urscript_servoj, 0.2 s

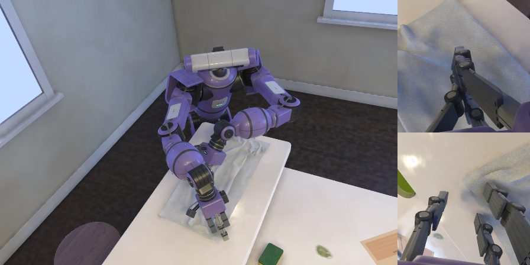R joints 114 56 -59 40 -94 85 100, 835 -288 36, 31 15 -94, -95 3 -31, 51. L joints 120 30 -67 88 -98 58 17, 586 -301 43, 23 -63 -74, -94 -34 0, 0. Torso joints 414. Camera 1471 -482 1111, -73 18 -66, 32 94 -10
servoj([1.9886, 0.9730, -1.0296, 0.6962, -1.6321, 1.4813, 1.7426]) # right
rq_move(154) # right
servoj([2.0861, 0.5182, -1.1720, 1.5288, -1.7083, 1.0070, 0.2911]) # left
rq_move(255) # left
set_torso([0.414])

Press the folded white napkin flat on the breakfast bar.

servoj([1.9841, 0.9726, -1.0276, 0.6958, -1.6303, 1.4742, 1.7393]) # right
servoj([2.0867, 0.5453, -1.1520, 1.5082, -1.6684, 1.0229, 0.2357]) # left
